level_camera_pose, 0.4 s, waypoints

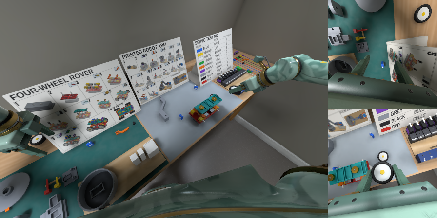R 375 383 435, -27 85 46, 86 0 51, 56. L -432 389 151, 0 100 0, -27 0 96, 69. Base. Camera 534, 0 78 62, 100 0 0
R594596359473585546586500551056 L392597288500600500473500596069 B500500500

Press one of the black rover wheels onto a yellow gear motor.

R594594355497595532600501507047
